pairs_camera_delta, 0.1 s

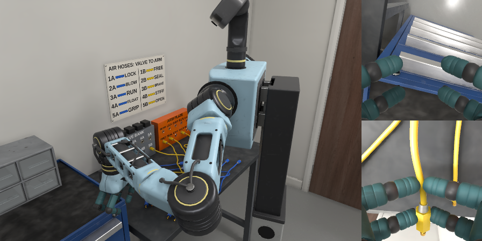R 242 63 1662, 2 93 37, -84 -19 51, 1, tips 19 -9 108, 19 9 108, -19 14 108, -19 -11 106. L -183 260 757, 2 93 37, -37 35 -86, 34, tips 19 25 110, 19 -25 109, -19 -25 109, -19 25 110. Base. Camera 1549, -2 -93 -37

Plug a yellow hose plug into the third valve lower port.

R: position x=-6 y=-9 z=-8 rotation rx=-0.1 ry=-2.0 rz=-0.9 grip=-1 thumb thumb_x=+0 thumb_y=+12 thumb_z=-9 index index_x=+0 index_y=-17 index_z=-15 middle middle_x=+0 middle_y=-17 middle_z=-14 ring ring_x=+0 ring_y=+14 ring_z=-10 | L: position x=+0 y=+0 z=+0 rotation rx=+0.1 ry=+0.0 rz=+0.0 grip=+1 thumb thumb_x=+0 thumb_y=+0 thumb_z=+0 index index_x=+0 index_y=+0 index_z=+0 middle middle_x=+0 middle_y=-1 middle_z=+0 ring ring_x=+0 ring_y=+1 ring_z=+0 | base forward=+0 left=+0 turn_left=+0.0
